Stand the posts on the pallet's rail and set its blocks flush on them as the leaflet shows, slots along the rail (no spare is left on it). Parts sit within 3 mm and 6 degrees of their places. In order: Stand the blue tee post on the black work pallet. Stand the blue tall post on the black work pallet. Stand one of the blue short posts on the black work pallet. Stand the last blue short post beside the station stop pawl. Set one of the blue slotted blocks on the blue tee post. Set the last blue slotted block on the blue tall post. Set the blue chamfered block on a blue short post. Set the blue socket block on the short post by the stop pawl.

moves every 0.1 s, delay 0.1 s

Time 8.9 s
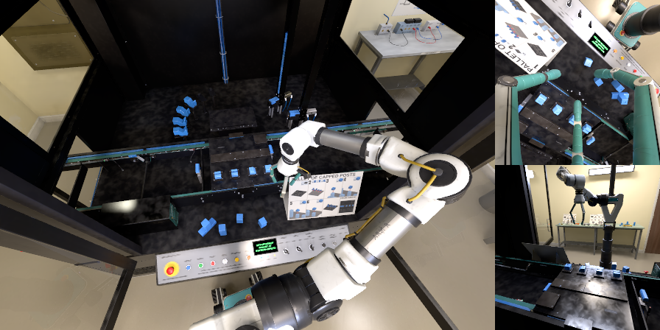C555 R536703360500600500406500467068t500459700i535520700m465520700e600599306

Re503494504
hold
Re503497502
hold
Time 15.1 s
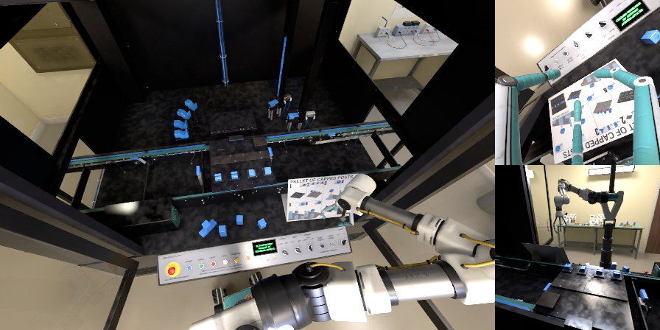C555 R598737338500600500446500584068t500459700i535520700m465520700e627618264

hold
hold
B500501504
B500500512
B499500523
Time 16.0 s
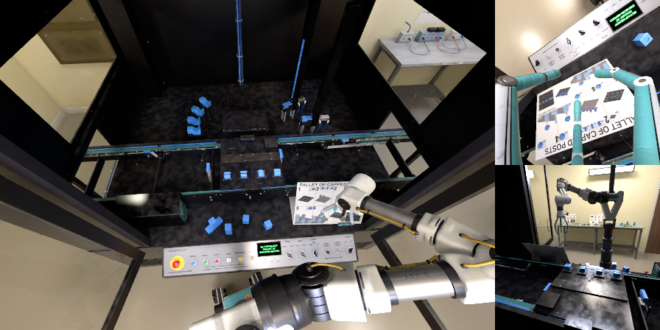C555 R598737339500600500446500584068t500459700i535520700m465520700e627618267

B498498569
B498498574
B497498578
B497499581
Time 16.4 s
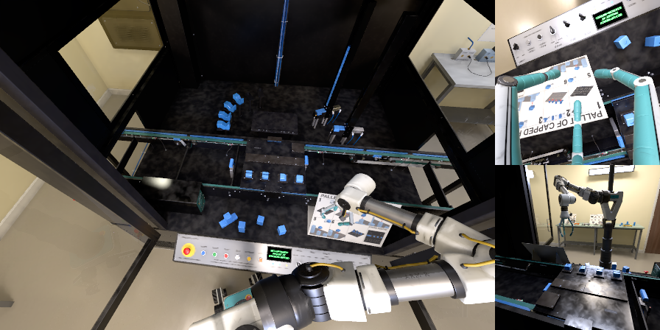C555 R598737338500600500447500584068t500459700i535520700m465520700e627618268

B497498582
B497498580
B497498577
B498498574
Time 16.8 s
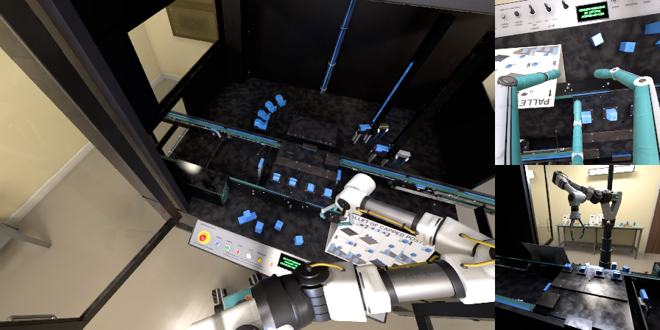C555 R598737338500600500446500584068t500459700i535520700m465520700e627618264

B498498568
B498499560
B498499552
B498499543
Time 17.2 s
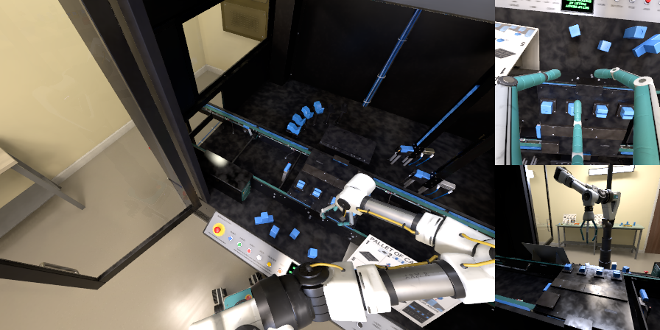C555 R598737338500600500447500584068t500459700i535520700m465520700e627618266

B498499532
B499500521
B500500510
hold
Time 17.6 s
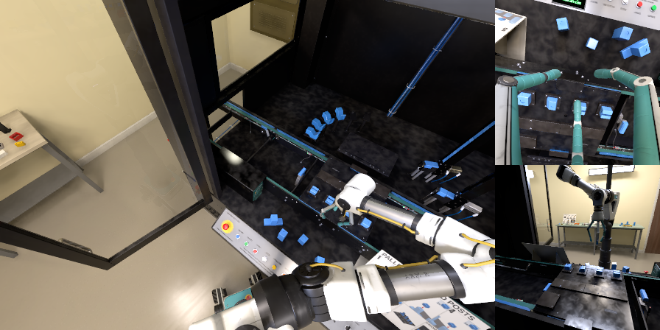C555 R598737338500600500446500584068t500459700i535520700m465520700e627618264

hold
hold
R494504502
R488510505
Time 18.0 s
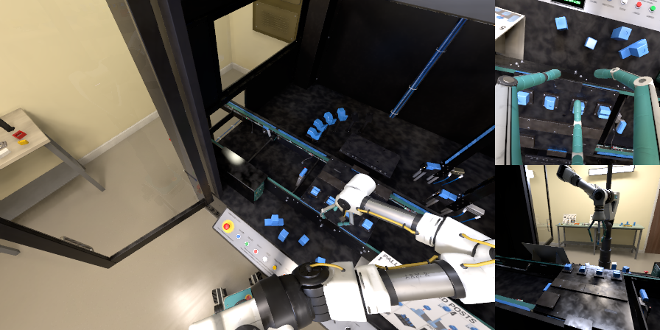C555 R598737338500600500446500584068t500459700i535520700m465520700e627618264

R480518510
R473525515
R465534520500497500500
R458540523500493500500
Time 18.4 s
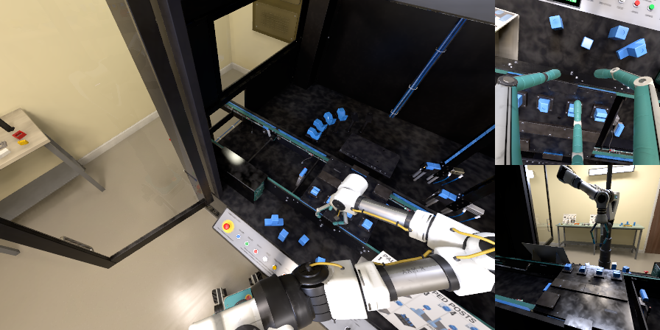C555 R593743341500600500446500584068t500459700i535520700m465520700e629623271

R453543524500489500500
R450543524501486500500
R448542522501484500500
R445540519501483500500
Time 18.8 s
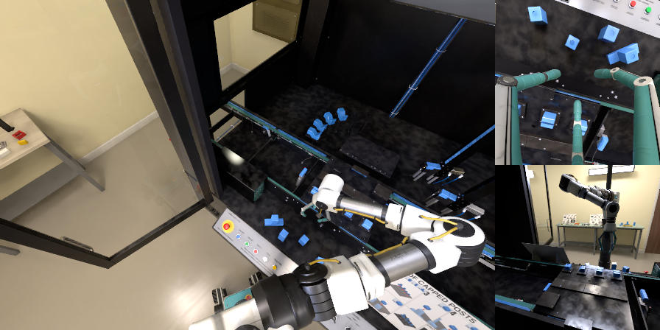C555 R576759350500600499436501577068t500459700i535520700m465520700e629648290

R443538516501483500500
R441536514501483500500
R440535512501484500500
R442535510501484500500
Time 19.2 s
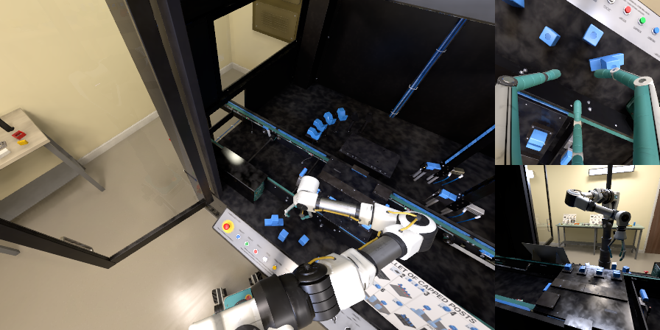C555 R560771356500600499423500564068t500459700i535520700m465520700e625667300

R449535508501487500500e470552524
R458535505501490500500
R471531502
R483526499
